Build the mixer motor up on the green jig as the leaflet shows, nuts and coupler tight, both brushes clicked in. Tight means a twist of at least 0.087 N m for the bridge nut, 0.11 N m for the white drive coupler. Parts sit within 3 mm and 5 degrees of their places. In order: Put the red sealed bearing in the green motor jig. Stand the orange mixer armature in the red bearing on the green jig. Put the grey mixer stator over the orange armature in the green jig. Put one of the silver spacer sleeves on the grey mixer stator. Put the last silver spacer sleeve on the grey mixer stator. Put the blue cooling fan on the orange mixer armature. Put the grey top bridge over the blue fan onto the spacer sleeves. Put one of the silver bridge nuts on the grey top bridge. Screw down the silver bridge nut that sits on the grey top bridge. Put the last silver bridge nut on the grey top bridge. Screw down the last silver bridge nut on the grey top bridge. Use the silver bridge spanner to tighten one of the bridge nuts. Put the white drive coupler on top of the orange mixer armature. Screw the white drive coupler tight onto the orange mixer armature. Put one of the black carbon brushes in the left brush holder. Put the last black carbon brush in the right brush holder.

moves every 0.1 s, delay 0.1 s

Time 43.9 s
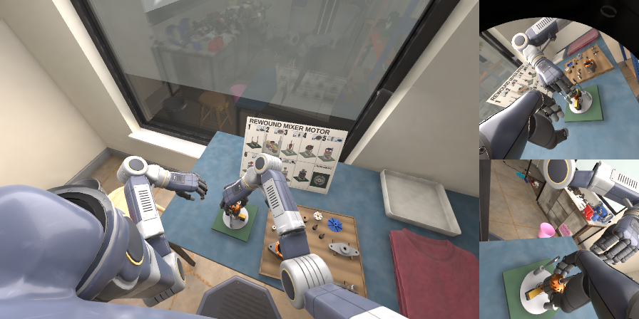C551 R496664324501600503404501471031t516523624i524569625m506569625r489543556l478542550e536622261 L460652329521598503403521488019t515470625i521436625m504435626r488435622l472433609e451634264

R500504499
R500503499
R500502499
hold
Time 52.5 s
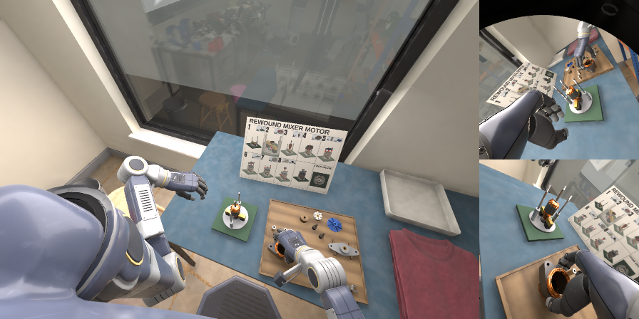C551 R538679290500600500470500596054t515513624i524582625m506581625r490540565l479539558e564625190 L459652330520598503403521488019t515470625i521436625m504435626r488435622l472433609e451634264

Rt502531493i499483498m500483496r500500497l501500497
hold
R500498499r500500497
R500495499r500501497l500500498
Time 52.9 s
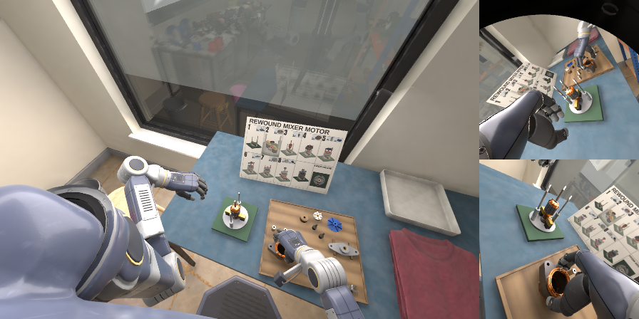C551 R538679290500600500470500596053t515513625i524582625m506580625r490540561l480539555e564625190 L460653330520598503403521488019t515470625i521436625m504435626r488435622l472433609e451634265

R500491499
R499488500501498500500
R498487500501496500500r500501498l500501499
R496483502500494500500
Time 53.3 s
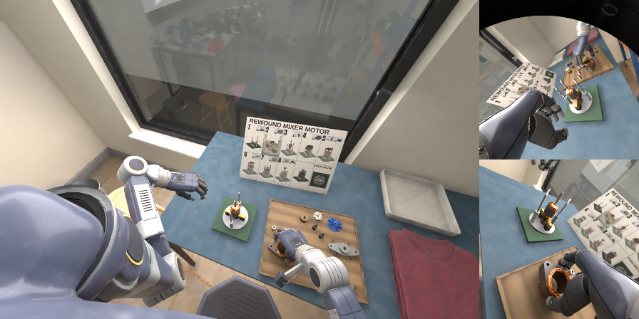C551 R537676290500600500468499595053t515513625i524581625m507580625r490541558l479539553e564625190 L459652330520598503403521488019t515470625i521436625m504435626r488435622l472433609e451634264

R493481504500491500500
R489479508500487500500r499501499l500501499
R486477511500485500500
R484475512500483500500
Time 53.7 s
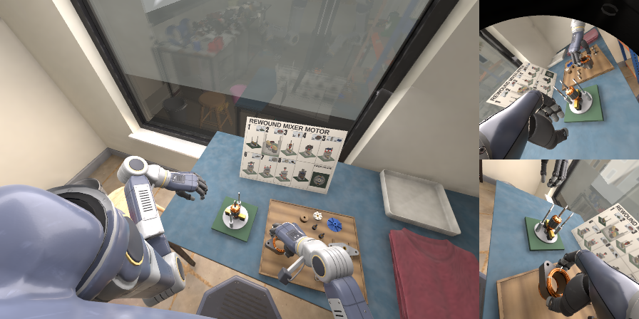C551 R534668293500600500453500588053t515513625i524581625m507580625r490542557l479541552e563628195 L459652330520598503403521488019t515470625i521436625m504435626r488435622l472433609e451634264

R482474512500482500500
R481475513500482500500
R480476513500482500500
R480477514500482500500
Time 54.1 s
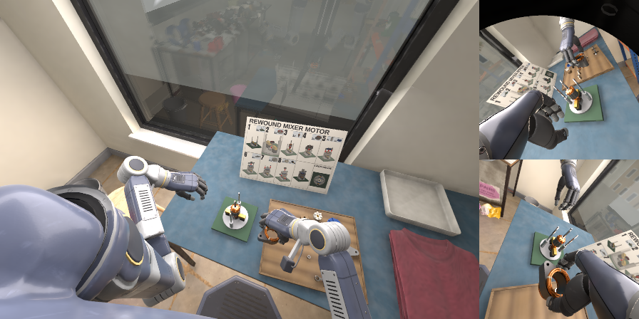C551 R526658299500600500431500572053t515513625i524581625m507580625r490542557l478541551e557632209 L459652330520598503403521488019t515470625i521436625m504435626r488435622l472433609e451634264

R480477515500482500500
R481476515500483500500
R481477514500483500500
R480478514500482500500
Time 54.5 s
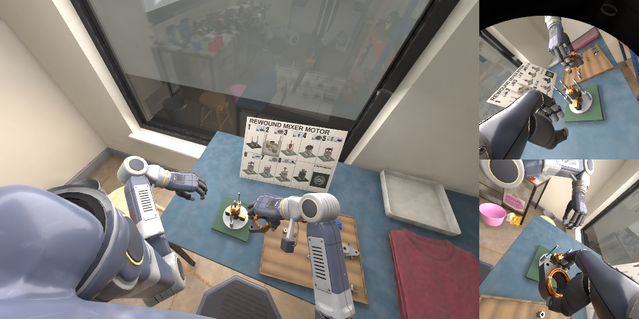C551 R517648306500600500414500551053t515513625i524581625m507580625r490542557l478541551e547634227 L459653330520598503403521488019t515470625i521436625m504435626r488435622l472433609e451634264

R480479514501482500500
R480479514501482501500e480488537
R479480515500482501500
R478481515500482500500
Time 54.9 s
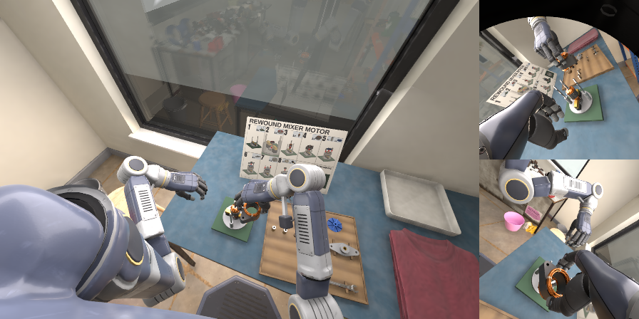C551 R508640313499600500403499524053t515513625i524581625m507580625r490542557l478541551e539630244 L459652329520598503403521488019t515470625i521436625m504435626r488435622l472433609e451634264

R478483516500483500500
R477488515500484500500
R479495514501485500500
R486506510501487501500
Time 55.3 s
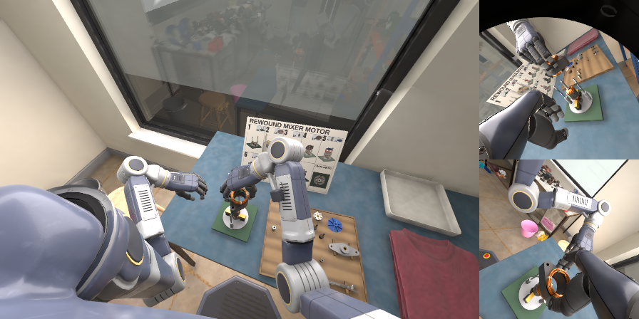C551 R498635321500600500400500498053t515513625i524581625m507580625r490542557l478541551e533622259 L460652329520598503403521488019t515470625i521436625m504435626r488435622l472433609e451634264

R493514505500490501500
R498518500500495500500
R500518499
R500514498
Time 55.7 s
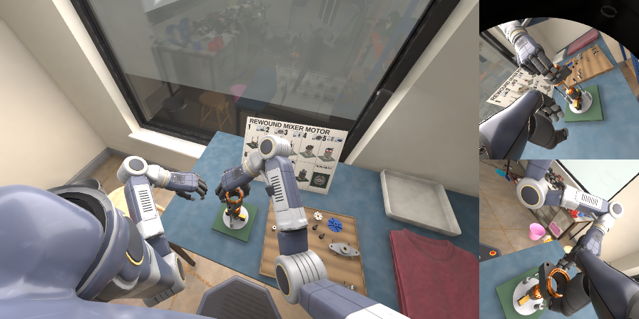C551 R495642323500600500401500486053t515513625i524581625m507580625r490542557l478541551e532619262 L460652329521598503403521488019t515470625i521436625m504435626r488435622l472433609e451634264

R500508498
R500502499
R500499499
hold
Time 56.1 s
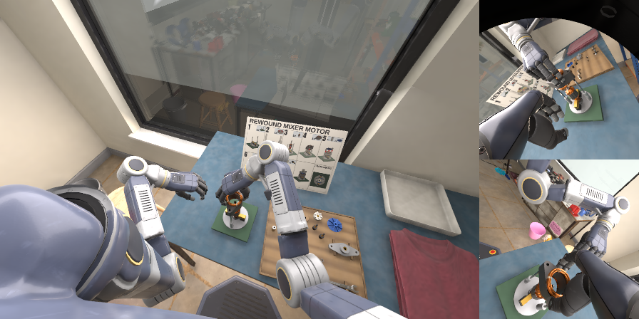C551 R495646323500600500401500486053t515513625i524581625m507580625r490542557l478541551e533621261 L460652329521598503403521488019t515470625i521436625m504435626r488435622l472433609e451634264

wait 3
R501497498
hold
hold
R501498499
R502499499500500501500
R503499499501501502500
R503500499
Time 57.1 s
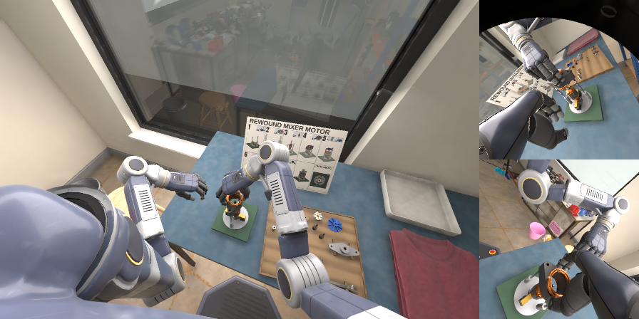C551 R495646323499600500401499486053t515513625i524581625m507580625r490542557l478541551e533621261 L460652329521598503403521488019t515470625i521436625m504435626r488435622l472433609e451634264

Rt503531493i498484498r500501499l500501499
R501500498
R500500498
R500500499
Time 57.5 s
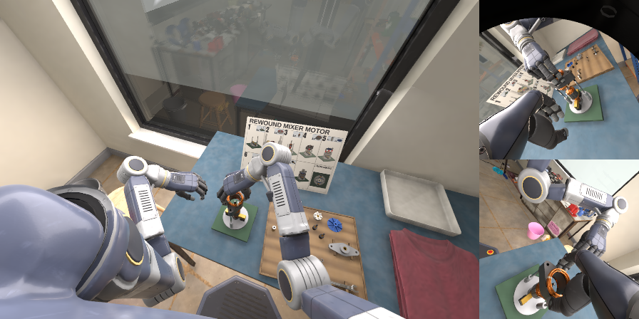C551 R496647323498600501401498487053t515513625i524581625m506580625r490543556l478542551e534621260 L460652329521598503403521488019t515470625i521436625m504435626r488435622l472433609e451634264

R500501499
R501502499
R501502498
R501502498
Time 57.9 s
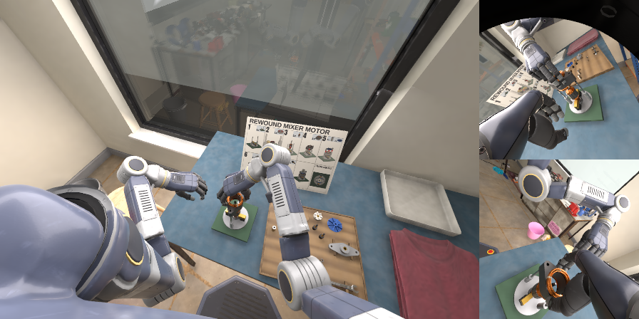C551 R496648323498600501401498487053t515513625i524581625m506580625r490543556l478542551e534622260 L460652329521598503403521488019t515470625i521436625m504435626r488435622l472433609e451634264

R501503498
R501503498
R501503498
R501503499
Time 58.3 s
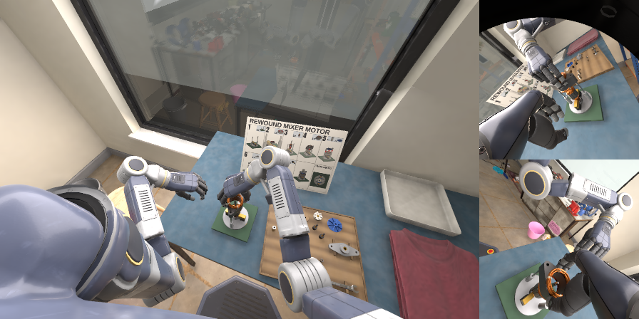C551 R496650323498600501401498487053t515513625i524581625m506580625r490543556l478542551e534622259 L460652329521598503403521488019t515470625i521436625m504435626r488435622l472433609e451634264

R501503499
R501503499
R501503499
R501503499
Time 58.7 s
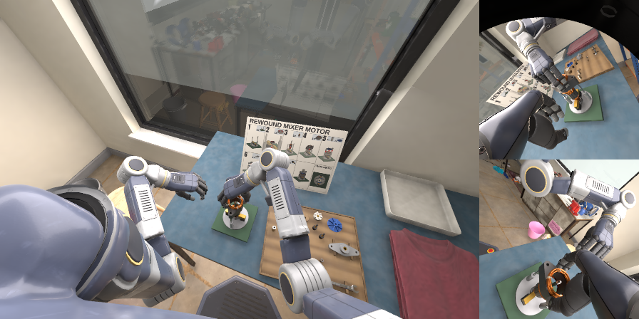C551 R496653323498600501401498487053t515513625i524581625m506580625r490543556l478542551e535622258 L460652329521598503403521488019t515470625i521436625m504435626r488435622l472433609e451634264

R502503499
R502503499
R501503499
R501503499
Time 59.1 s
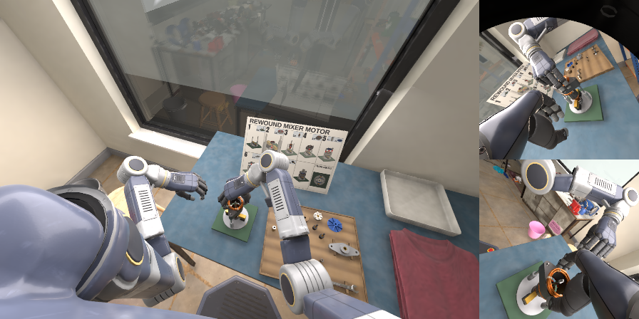C551 R496655323498600501401498487053t515513625i524582625m506580626r490543556l478542551e535623258 L460652329521598503403521488019t515470625i521436625m504435626r488435622l472433609e451634264

R501503499
R501503499
R501503499
R501503499
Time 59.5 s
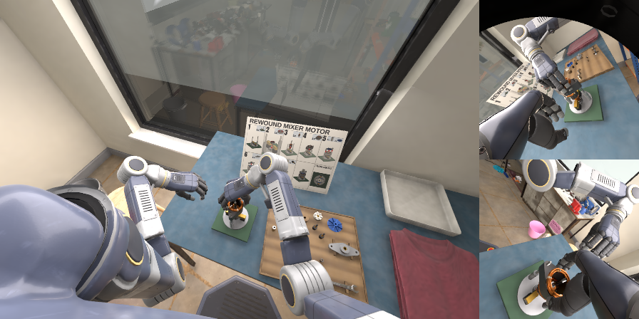C551 R496658324498600501401498487053t515513625i524582625m506580626r490543556l478542551e535623258 L460652329521598503403521488019t515470625i521436625m504435626r488435622l472433609e451634264

R501503498
R502503498
R502503498
R501503498
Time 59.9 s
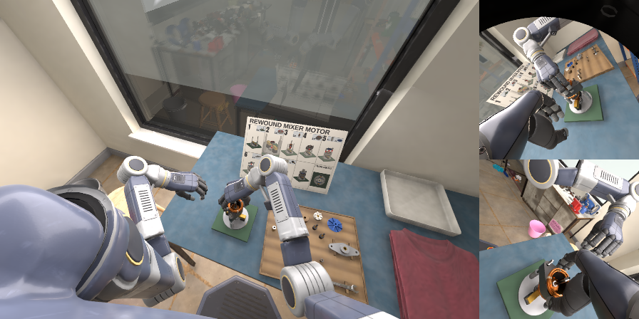C551 R496660323498600501401498487053t515514625i524582625m506581626r490543556l478542551e536623257 L460652329521598503403521488019t515470625i521436625m504435626r488435622l472433609e451634264

R501504498
R501504499
R501503499
R501503499500500500500
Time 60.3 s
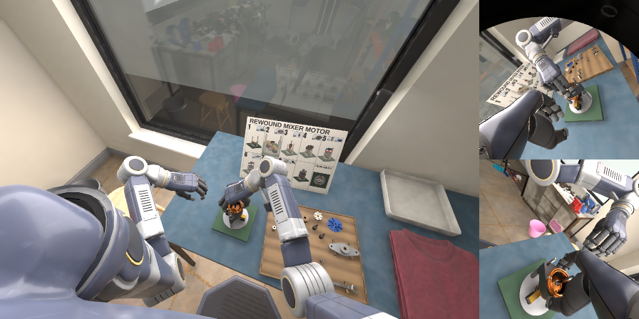C551 R496662323498600501401498487053t515514625i524582625m506581626r490543556l478542551e536624257 L460652329521598503403521488019t515470625i521436625m504435626r488435622l472433609e451634264

R501504499
R501503499
R501503498
R501503498
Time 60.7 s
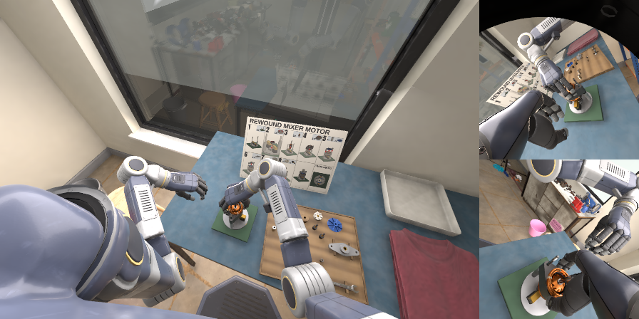C551 R496665323498600500401498487053t516514625i524582625m506581626r490543556l478542551e536624257 L460652329521598503403521488019t515470625i521436625m504435626r488435622l472433609e451634264

R501502498
R501500498
hold
Rt501530493
hold
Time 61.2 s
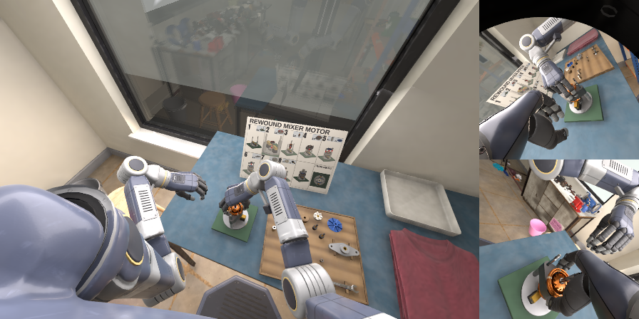C551 R496666323498600501401498487053t515514625i523582625m506581626r490543556l478542551e536624256 L460652329521598503403521488019t515470625i521436625m504435626r488435622l472433609e451634264

R501501499t500523496i499488499m500487498
Rt500508500i500496500m500496500
Rt500499500i500501500m500501500
Rt500498500i500502500m500502500
Rt500497500i500503500m500503500
Rt500496500i500504500m500504500
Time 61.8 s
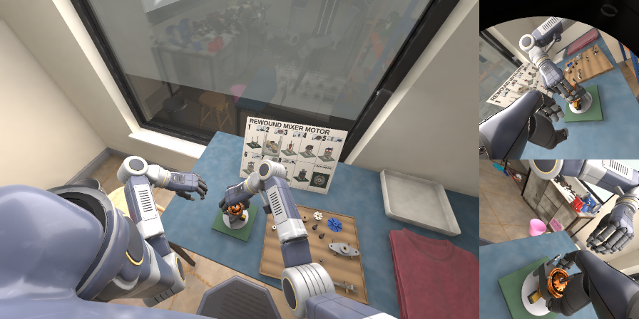C551 R496667324498600501401498487057t515512625i524584626m506583626r490543556l478542551e536624257 L460652330521598503403521488019t515470625i521436625m504435626r488435622l472433609e451634264

Rt500492500i500508500m500508500r500498504l500498504
Rt500494500i500505500m500505500r500499504l500499503
Ri500501500r500498507l501498506
Rl501499502
